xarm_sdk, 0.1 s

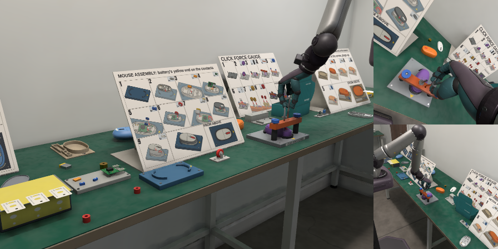R 460 -9 930, -3 -4 -100, 100 0 -3, 11, tips 15 32 124, 24 58 125, 6 58 126, -10 43 57, -21 41 52. Base. Camera -227 1056 1187, 73 -63 -27, -65 -76 1
arm.set_servo_cartesian([460.3, -8.6, 930.0, -178.2, 2.4, 90.1])
arm.set_gripper_position(95)
arm.move_thumb(15.3, 32.1, 124.5)
arm.move_index(23.9, 57.5, 124.8)
arm.move_middle(6.0, 58.2, 125.6)
arm.move_ring(-9.7, 42.7, 57.4)
arm.move_little(-21.5, 41.0, 52.1)
base.move(0.0, 0.0, 0.0)

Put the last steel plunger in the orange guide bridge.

arm.set_servo_cartesian([457.4, -8.3, 925.4, -177.3, 3.9, 90.2])
arm.set_gripper_position(0)
arm.move_thumb(15.3, 39.3, 122.5)
arm.move_index(23.4, 55.1, 123.9)
arm.move_middle(6.4, 52.3, 122.9)
arm.move_ring(-9.9, 42.2, 57.0)
arm.move_little(-21.1, 41.0, 52.2)
base.move(0.0, 0.2, 0.0)
